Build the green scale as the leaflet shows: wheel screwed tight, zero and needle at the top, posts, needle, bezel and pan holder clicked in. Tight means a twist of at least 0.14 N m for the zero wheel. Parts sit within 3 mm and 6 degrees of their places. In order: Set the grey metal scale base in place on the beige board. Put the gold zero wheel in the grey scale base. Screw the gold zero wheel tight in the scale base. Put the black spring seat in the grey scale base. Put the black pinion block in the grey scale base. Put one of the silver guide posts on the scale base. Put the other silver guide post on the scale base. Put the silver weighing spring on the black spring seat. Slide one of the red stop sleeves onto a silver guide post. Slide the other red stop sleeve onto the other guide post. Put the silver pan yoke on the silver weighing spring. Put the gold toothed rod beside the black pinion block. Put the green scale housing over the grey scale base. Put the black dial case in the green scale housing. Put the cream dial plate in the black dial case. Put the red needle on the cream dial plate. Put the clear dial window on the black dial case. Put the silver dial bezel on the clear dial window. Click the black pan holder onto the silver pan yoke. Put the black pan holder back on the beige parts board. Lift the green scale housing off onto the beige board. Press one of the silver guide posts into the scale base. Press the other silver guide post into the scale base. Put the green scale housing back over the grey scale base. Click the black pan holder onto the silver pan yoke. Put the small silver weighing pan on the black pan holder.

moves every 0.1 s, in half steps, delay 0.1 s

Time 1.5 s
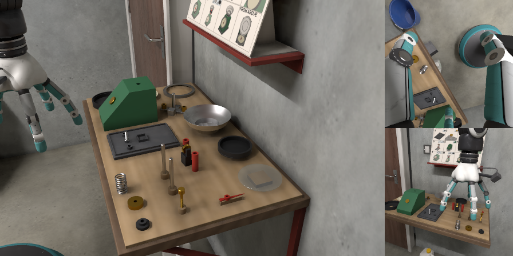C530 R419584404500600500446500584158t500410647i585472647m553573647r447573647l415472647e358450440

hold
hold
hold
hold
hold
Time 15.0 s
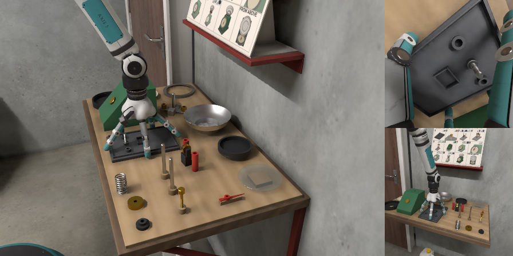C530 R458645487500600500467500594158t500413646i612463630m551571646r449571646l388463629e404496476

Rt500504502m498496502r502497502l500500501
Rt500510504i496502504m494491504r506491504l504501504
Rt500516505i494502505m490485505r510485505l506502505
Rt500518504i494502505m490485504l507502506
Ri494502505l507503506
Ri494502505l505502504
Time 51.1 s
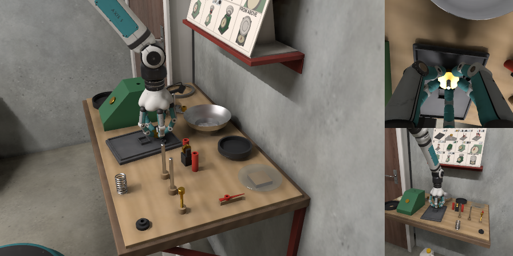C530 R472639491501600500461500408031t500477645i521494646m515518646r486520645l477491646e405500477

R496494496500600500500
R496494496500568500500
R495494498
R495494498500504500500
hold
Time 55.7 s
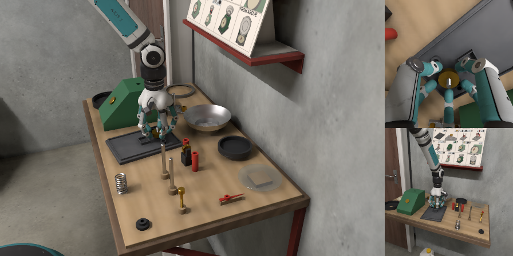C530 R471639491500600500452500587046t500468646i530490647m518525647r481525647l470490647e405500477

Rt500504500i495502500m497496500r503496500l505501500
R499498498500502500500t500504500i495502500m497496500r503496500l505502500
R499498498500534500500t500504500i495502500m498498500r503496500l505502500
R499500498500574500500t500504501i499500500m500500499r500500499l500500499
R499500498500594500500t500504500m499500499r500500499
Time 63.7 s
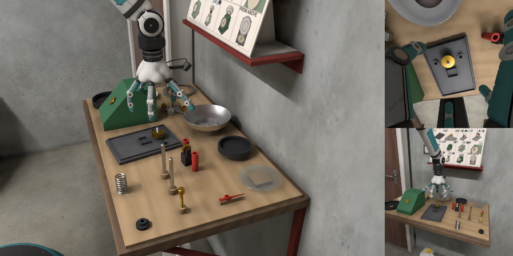C530 R472616489501600500434501425124t500428647i612464629m541556647r459556647l388463629e398484475

R489508401500496500500t500507500m493490500r507490500
R486512391500496500500t500508500m493490500r507490500
R485514389498496501500t500508500m493490500r507490500
R486514391498494501500t500508500m493491500r507490500
R486514391500494500500t500508500m493490500r507490500
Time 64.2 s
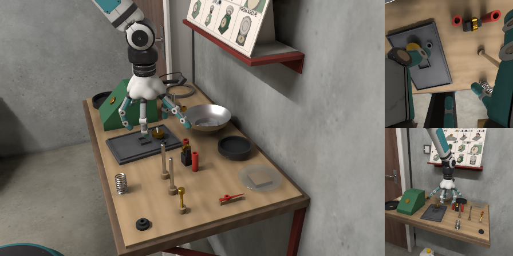C530 R469618463500600500437500423094t500439647i612464629m530542647r469542647l388463629e398482462

R488512390500492500500t500509500m493490500r507490500
R491508391500488500500t500510500m493490500r507491500
R495512391500486500500t500510500m493490500r507491500
R501518393498484501500t500511500m493490500r507491500
R506526394497486499500t500511500m497495500r504494500
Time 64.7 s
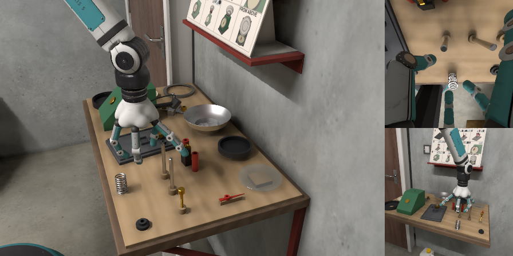C530 R467622433500600501445501417061t500453647i612464629m520528647r480529647l388463629e399485446

R511532396499490498500t500511500m497495500r503495500
R513538400499492498500t500511500m498497500r502496500
R511542405499494498500t500511500r502497500
R508540422497496499500t500506500
R505534446497496499500t500502499m499498499r501498499
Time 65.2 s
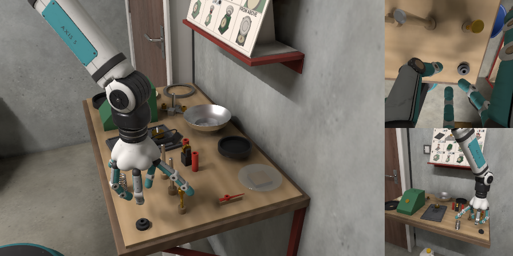C530 R470632405500600501453501412038t500470647i612464629m515521647r485521647l388463629e401499431

R502522472t500503500i500500501m499499500r501500500
R499508489
Rt500502500
Ri499500500
hold
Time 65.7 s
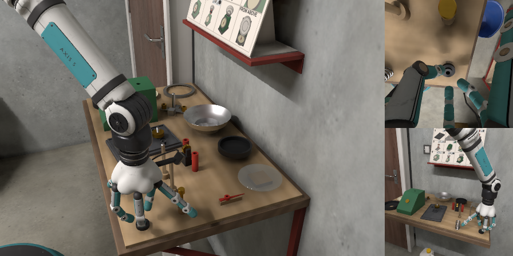C530 R471638397500600500455500411033t500475647i613463629m514519647r486520647l388463629e402506427

Ri501500499
Ri504499496
R497496504i504499496
hold
hold
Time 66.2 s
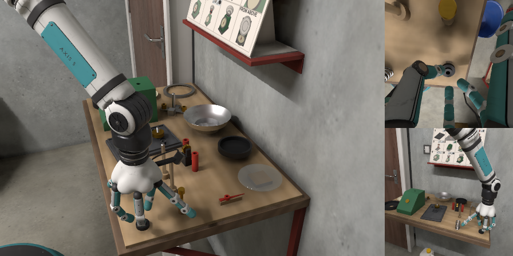C530 R471638397500600500455500411033t500475647i611464631m514519647r486520647l388463629e402505427

R498500501
R498510501
R496522502
R496524502
R496520502
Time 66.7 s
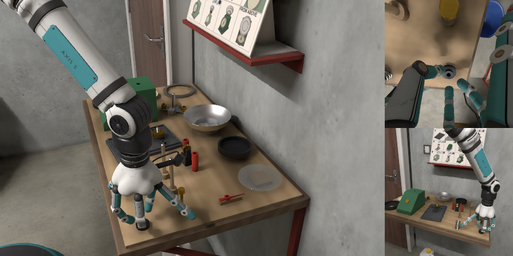C530 R471640398500600500455500411033t500475647i610464631m514519647r486520647l388463629e402507427

R498510501502500499500
hold
hold
hold
R496500500498500501500t500504500i502499498m497496500r502496500
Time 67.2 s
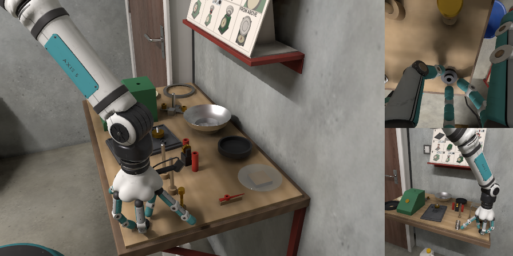C530 R471643398500600501455501411033t500475647i610464631m514519647r486520647l388463629e403510426

Rt500505500m496495500r503495500
R498500501t500505500r503495500
Rt500505500m496495500r504495500
Rt500501499m499498499r504495499
Rt500503498m498496498r502497498
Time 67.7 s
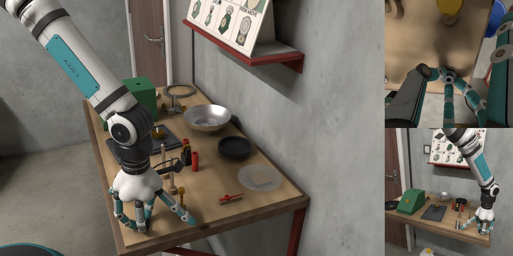C530 R471644398500600500455500411021t500481647i611464631m511515648r489515648l388463629e403510427

Rt500505497i500500499m496495496r503496496l502501502
Rt500506498i499500501m496495497r503496497l503501503
Rt500506498i498501502m497495498r503496498l504501504
Rt500507497i498501501m496495497r503495497l505502505
Ri498501502m496494497r504494497l506502505
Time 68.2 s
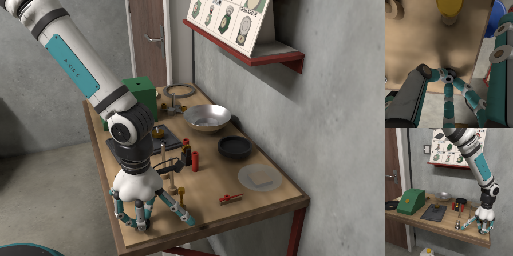C530 R471644398500600500455500411016t500483646i608465633m509513646r491513646l390464632e403510427

Rt500508496i498501502m495493496r504494496
R496496502t500509496i495502504r505493496
R497472504t500510495i497501502m494492495r505493495l504501503
R498446510t500510494i497501502m494491494r506492495l506502504
R499424530t500509495i496501503m495492495r505492495l506502504
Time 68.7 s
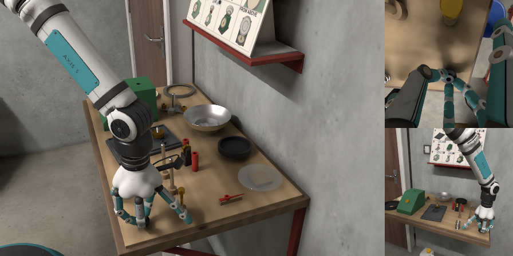C530 R471640398500600500455500411016t500484646i603467638m509513647r491513646l397467638e403508427

R500416554i493502504l506502504
R501428575499500498500i494502504m494491494l506502503
R501448593t500511494m493490493r506491494l505502503
R499468603500498500500t500509495i495501502m494491494r506492495l504501502
R496480605i496501502m495492495r505492495l504501502
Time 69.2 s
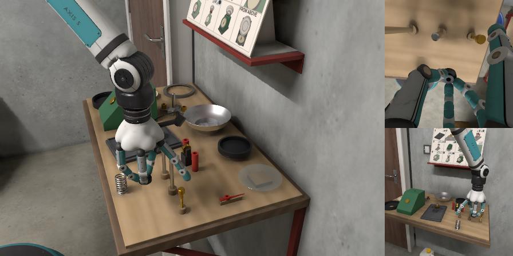C530 R472623417501600499455500411016t500484646i597469642m509513647r491513646l406470643e400491437

R492492606500498500500i496501502
R490502607501498502500i496501502l503501501
R493508608503498501500
R495510607
R498510608
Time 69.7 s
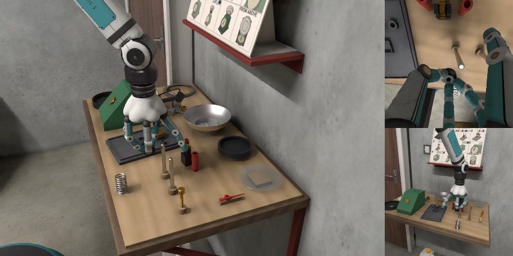C530 R471623446501600499457500410016t500484646i590470645m509513647r490513646l410471645e400486452

R499510607501498502500
R499510607
R499510607
R500510605
R501510598
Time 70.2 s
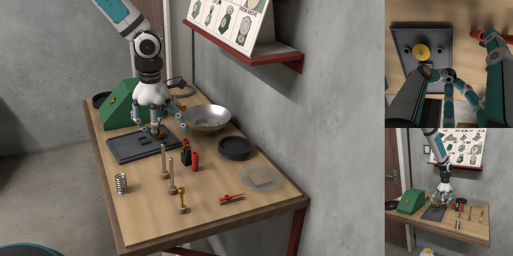C530 R471626476500600499457499410016t500484646i590471645m509514647r490513646l411471645e402489467

R500512578
R500510554
R500506527
R499500507
hold
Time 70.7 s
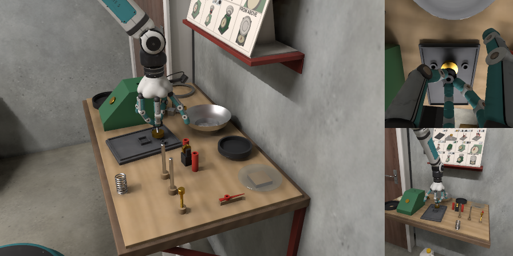C530 R472629491500600500457499410016t500484646i590470645m509514647r490513646l411471645e402493477

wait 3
R499498498
hold
R499498498
R499498498
hold
hold
R496500497497500499500
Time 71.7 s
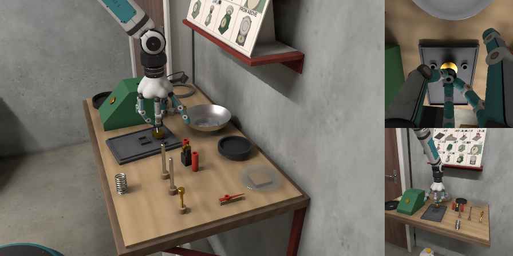C530 R472629491500600500457500410016t500484646i590471645m509514647r490513646l411471645e402493477

R496502497496500500500
R496506497496500500500
R496508497
R497508499497500499500
R497508499
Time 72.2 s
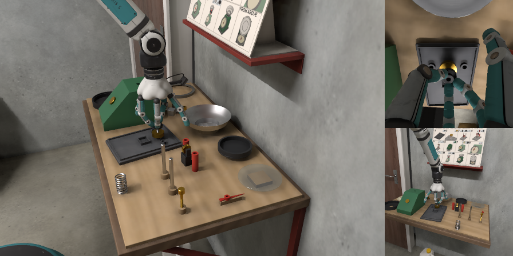C530 R471631491500600497457497410016t500484646i590471645m509514647r490513646l411471645e403494478

R497508499
R497508499
R497508499
R497508499
R499508498
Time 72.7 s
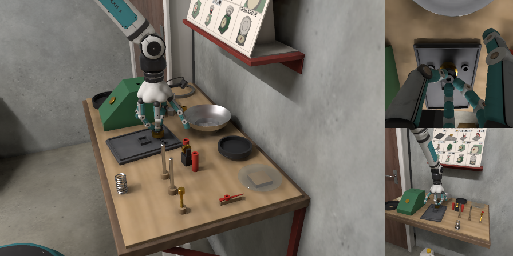C530 R471633491500600496457497410016t500484646i590471645m509514647r490513646l411471645e403496478

R499508498
R497506499
R497502499
Rm495491494r506492495
Rm495491495l501500500
Rt500510494m494490494
Rt500508495i502500499m495492495r505493495l498499499
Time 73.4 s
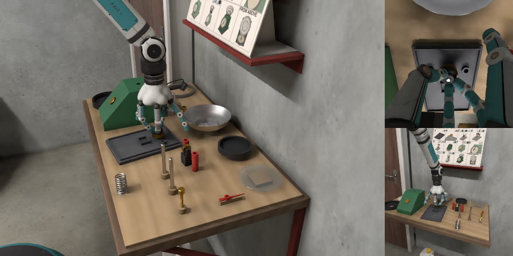C530 R471635491500600496457497410016t500484646i590471645m509513647r491513646l411471645e404497478

R497502499t500499498i511497494m501500497r500500498l490497495
Rt500490501i513496492m507508500r494508500l482494490
Rt500487502i516495490m509511501r492511501l483495489
R499500498t500486503i512496491r492511502l488496491
Rt500493501i511496491r496506501l494498495
Rt500498500l492497493
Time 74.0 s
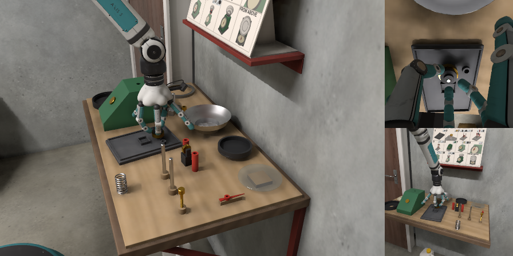C530 R471636491500600496457497410039t500472647i606465635m516522647r484522646l394465635e404497478

Rl493498493
R498488501t500501500i501500499l496499496
R500474500l499500499
R506466490502504499500
R517472471503514501500
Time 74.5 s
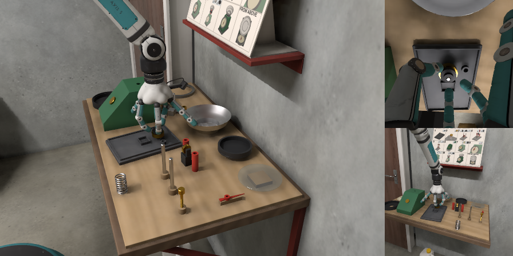C530 R472633491500600496457497410044t500470647i612463629m518524647r483524647l387463629e403496478

R532480455503524501500
R539486447503530501500
R540488445502532499500
R536488447500532500500
R533490450500532500500
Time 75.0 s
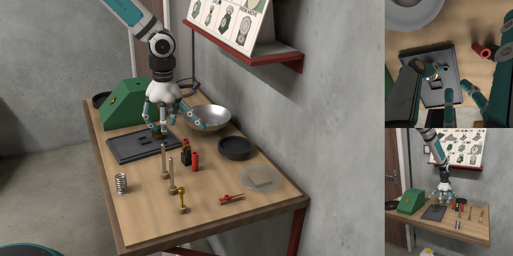C530 R480628479499600499439499421044t500470647i613463629m518524647r483524647l387463629e405497471

R535490449502534499500
R535490445502534499500
R538488441501532497500
R534492447501526497500
R524500459500520500500
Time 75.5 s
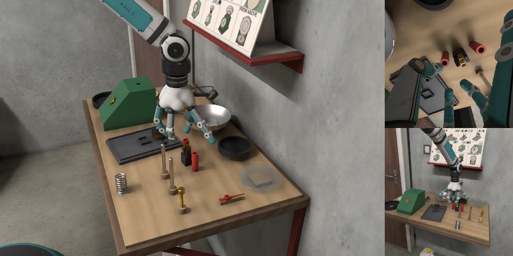C530 R490626465499600500417500444044t500470647i613463629m518524647r483524647l387463629e408503463

R514502475500512500500
R505500488
hold
hold
hold
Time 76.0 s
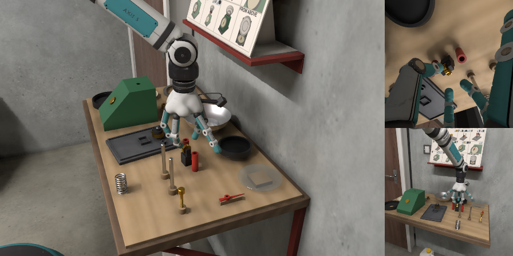C530 R494626458499600501412500452044t500470647i613463629m518524647r483524647l387463629e409507459

hold
hold
R496498502
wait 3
R498514501499504498500t500504500m497496500r502497500
R499532503499506498500t500505500m496495500r503496500
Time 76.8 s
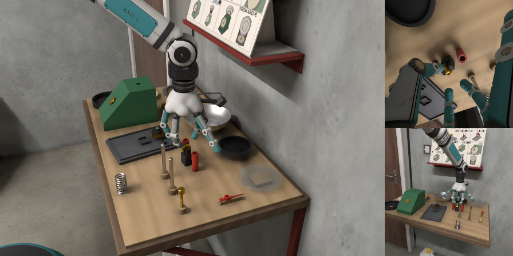C530 R494626459500600500412500452044t500470647i613463629m518524647r483524647l387463629e409507459

R497544504t500506500r503496500
R498546501t500505500m496495500r503495500
R497542499t500505500m496495500r503495500
R497534499t500506500m496495500r503495500
R497518499t500506500m496494499r503495500
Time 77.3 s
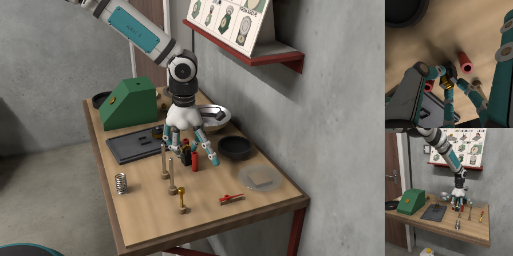C530 R494636459500600500411500455030t500477647i613463629m514519647r486519647l387463629e411516460

Rt500501499m499498499r501499499
Rt500511494i498501502m494491495r506492495l502501502
R498500501t500521487i494502505m489484489r511484489l506502505
Rt500528481m486479484r514480485
Ri494502505m487479484r512481486l506502505
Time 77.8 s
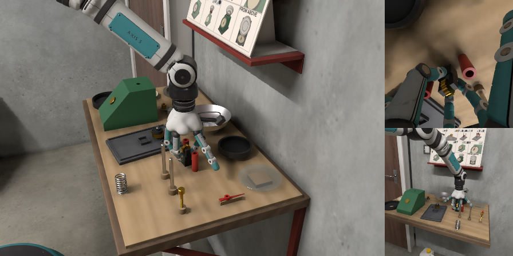C530 R494640459500600500411500455022t500480647i612464630m510515647r489516646l388464630e411518460

R497494499500498500500i494502505m488478484r512480486l506502505
R496482497500490500500t500526483i494502505m489478485r511480487l506502505
R496468496500476500500i494502504r510480487l506502504
R493460495499458498500i494502504l506502504
R487462495500442500500i493502504m490478485l507502504
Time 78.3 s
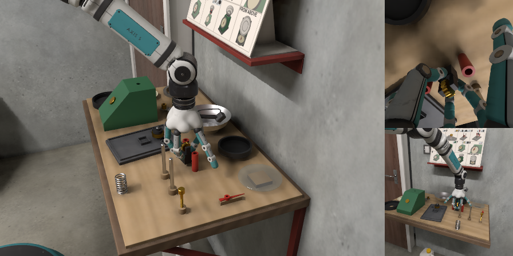C530 R494637459500600500415500447019t500482646i602467638m508515646r491515646l398467638e411515459

R484466499500436500500i493502504l507502504
R481472503500436500500i494502504m490477485l507502504
R479478508500436500500i495502503r509480487l506502503
R477482512500434500500
R472484516500434500500i499500500m491477485r509479487l503501501
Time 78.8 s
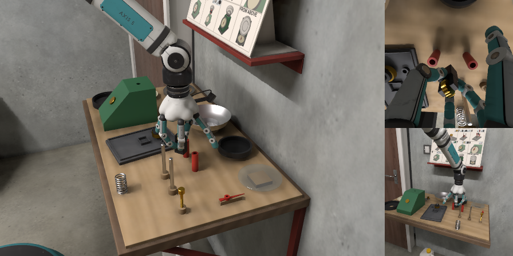C530 R490629459501600500458500409019t500481646i593470644m509515646r491515646l408470644e409505460

R468488520500436500500i499500500
R466494526500436500500
R463496529501434502500i498501501r508479487
R462498532501434502500
R460500533500436500500
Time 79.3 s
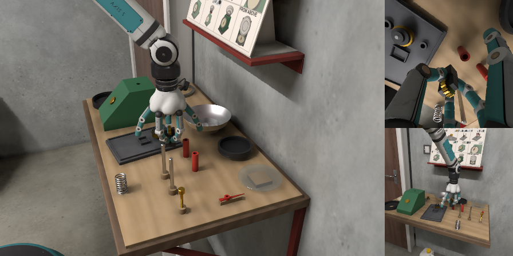C530 R482627465500600500519500402019t500481646i591471645m509515646r491515646l411471645e406497463

R460504533500436500500
R461504535500436500500m492476485r507479487
R463504534500436500500
R465504533500434500500
R466506530500434500500
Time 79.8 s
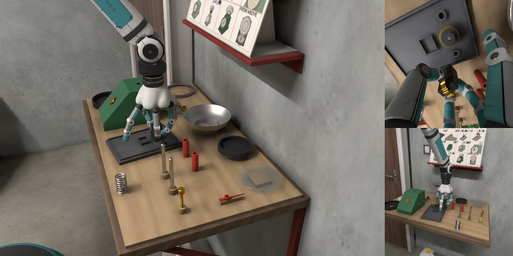C530 R472629474500600500572500431019t500481646i589471645m509514646r491515646l411471645e403491468

R468506529500436500500
R470504526500436500500
R475504521501436502500
R478504520501434502500t500527482m493476485r506479487
R481504516500434500500
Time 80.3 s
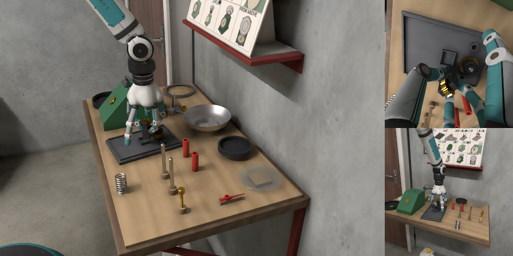C530 R465631482500600500599500486019t500481646i589471645m509514646r491515646l411471645e401489472

R487504513500436500500
R489504510500442500500r505479488
R492506506500454500500
R495506503500466500500
R496502502500482500500m494476486
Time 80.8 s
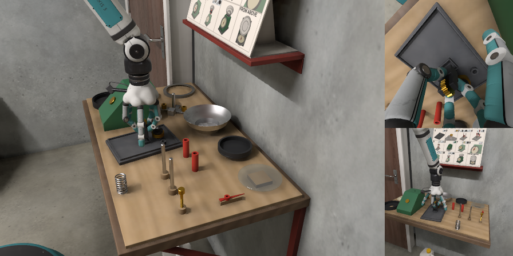C530 R461632485500600500592500540019t500481646i589471645m509514646r491515645l411471645e401488474

hold
R497498499
hold
Rm495476486r504479489
hold
R499498498
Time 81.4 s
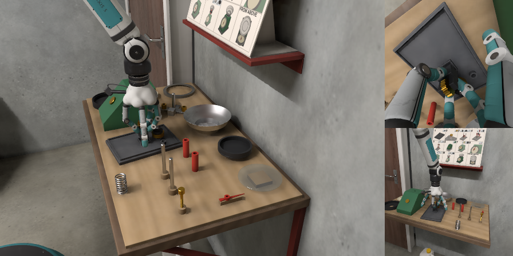C530 R461633486500600500588500547019t500481646i589471645m509514646r491515646l411471645e401489475

hold
R498498496
hold
R499498498m496476486r503479489
hold
R498500501
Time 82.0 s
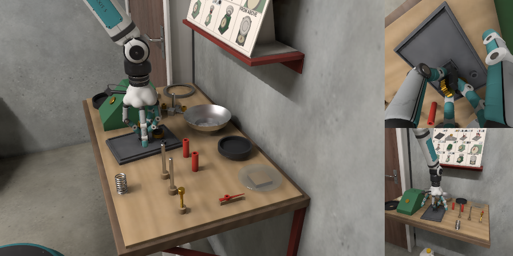C530 R461633485500600500588500547019t500481646i589471645m509514646r490515646l411471645e401489474

R497504499
R497508499499502498500
R499508498
R499508498t500527481r502478489
R499506498
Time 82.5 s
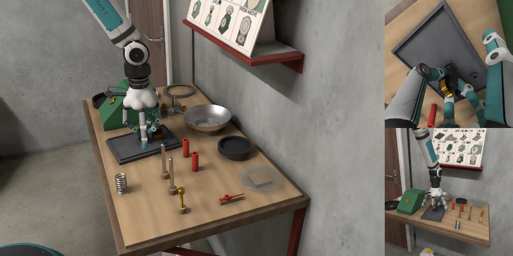C530 R461635485500600499588500547019t500481646i589471645m509514646r490515646l411471645e401490475

R497506499
R497508499
R497506499m497476486r502479489
hold
hold
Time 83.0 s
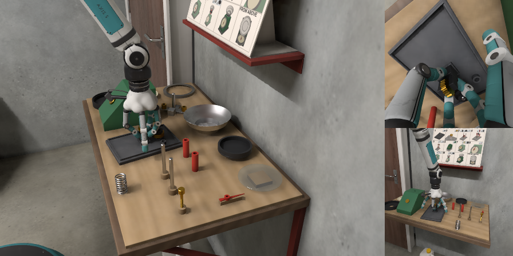C530 R461637485500600499588500547019t500481646i589471645m509514646r490514646l411471645e402492475

R500500500t500515492m496489494r503491495
R500502500t500501500m499500500r500499500
Rt500499500m500501500r499500500
Rm501500500r499500500
R497502499t500500499m501500500r499500500
Rt500500499m502501500r499501500
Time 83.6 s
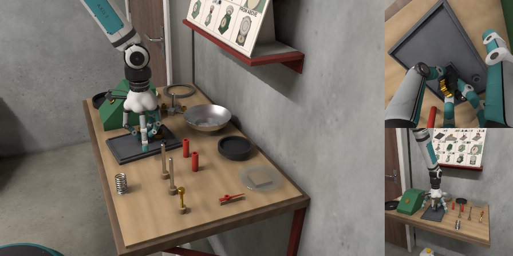C530 R461637485500600499588500547023t500478647i589471645m509516646r490515646l411471645e402492475

Rt500496500i502499499m504504500r496504500l498499499
R499494498t500491500i512496493m508509500r493508500l489496494
R499472498i516495490m507507500l484495491
R497448499t500497500i516495489l484495490
R497442499i512496491m502501500r499502500l487496490
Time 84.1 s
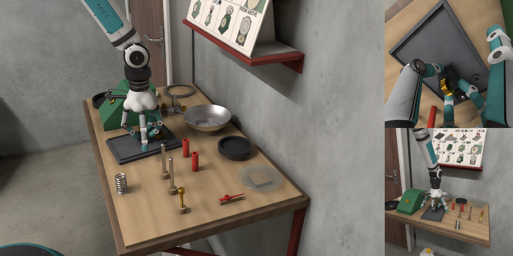C530 R461637485500600499588500547036t500472647i595469642m514521646r485520646l405469642e402490475

R500450496500498500500i508497493l491497493
R509458478501492502500i506498495l494498495
R518464455501484502500
R528468435500476500500
R532468424500470500500
